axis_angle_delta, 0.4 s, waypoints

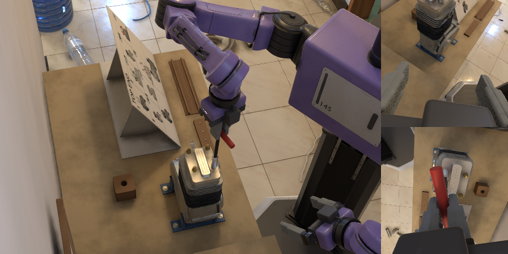R 390 -197 448, -1 0 -100, 97 -25 -1, 13. L 395 63 365, -10 -80 -59, -99 13 0, 94. Base. Camera 1100 268 1592, -47 -37 -80, -66 75 5

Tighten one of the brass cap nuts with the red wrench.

right position: 0.0 0.0 0.2; rotation: -0.01 0.00 -1.00 26.6; gripper: 0.9
left position: 0.0 0.0 -0.1
base: 0.0 0.0 0.0
